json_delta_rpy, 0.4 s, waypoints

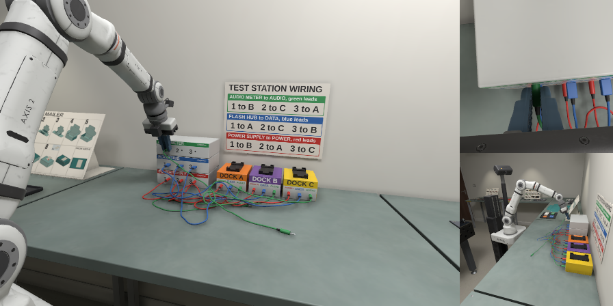R 681 159 156, 43 7 -90, 17 -99 0, 10. Base. Camera -42 -416 324, 90 39 -20, 40 -92 4

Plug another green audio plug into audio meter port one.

{"arm": {"position": {"x": -1.0, "y": -0.2, "z": 0.1}, "rotation": {"roll": 0.0, "pitch": 0.2, "yaw": -0.1}, "grip": 0.22}, "base": {"forward": 0.1, "left": 0.0, "turn_left": 0.0}}
